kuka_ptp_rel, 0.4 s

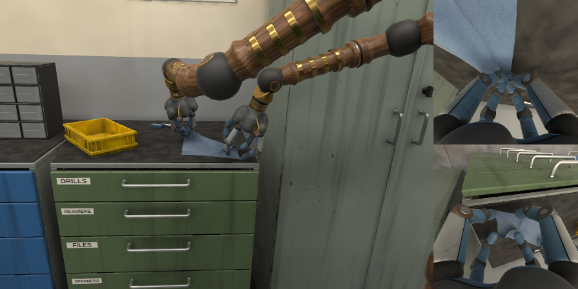R joints -32 70 -98 57 54 -57 58, 516 499 985, 30 30 -91, 65 64 42, 64, tips 0 -42 178, 42 0 179, 0 42 179, -42 0 179. L joints 78 53 -72 70 63 -71 -62, 701 687 997, 40 -14 -91, -63 68 -38, 4, tips 0 12 180, 11 2 179, -1 -11 181, -13 -3 180. Torso joints 560. Camera -518 647 1344, 95 -7 -31, -6 -100 3

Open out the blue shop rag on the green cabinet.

R: GRIP(70.7)
R: SET_thumb({thumb_x 0.0, thumb_y 0.5, thumb_z 1.1})
L: PTP_REL {A1 -0.55, A2 -0.49, A3 0.13, A4 -1.24, A5 -0.12, A6 1.06, A7 -0.88}
L: GRIP(0.0)
